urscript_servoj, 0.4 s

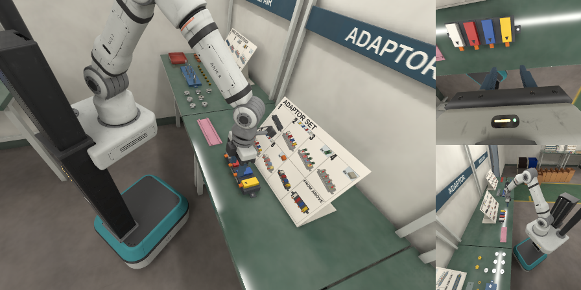R joints 81 34 103 0 43 -46, 141 -529 963, 0 0 -100, -57 -82 0, 50. Torso joints 555. Base. Camera -263 -694 1480, 61 37 -70, 58 -81 7
servoj([1.4181, 0.6020, 1.7972, -0.0016, 0.7427, -0.8056])
rq_move(139)
set_torso([0.555])
set_base([0.000, 0.000, 0.0000])

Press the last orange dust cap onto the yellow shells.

halt
